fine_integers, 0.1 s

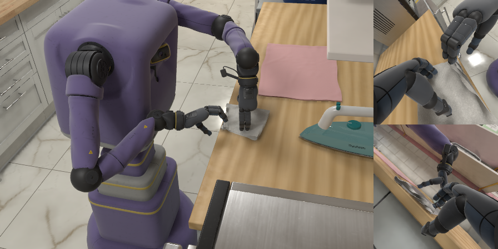R 417 -115 919, 68 23 -70, 65 26 71, 62, tips 17 2 107, 26 80 107, 7 80 107. L 502 -63 927, -5 25 -97, -25 93 25, 75, tips 17 5 106, 26 -86 107, 7 -86 107. Camera 656 -1144 1730, -25 76 -61, 96 27 -6
41723,-11506,91851,14402,20861,8487,6162,1683,237,10655,2632,7959,10672,718,7959,10672,50185,-6266,92734,4056,-30719,-3952,7515,1653,513,10566,2632,-8563,10660,718,-8562,10660

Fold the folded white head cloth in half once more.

41440,-11448,91620,13064,21064,10241,5790,1683,237,10555,2632,7659,10672,718,7659,10672,49655,-6154,92400,4055,-30662,-4143,7554,1654,549,10562,2632,-8557,10560,718,-8552,10667
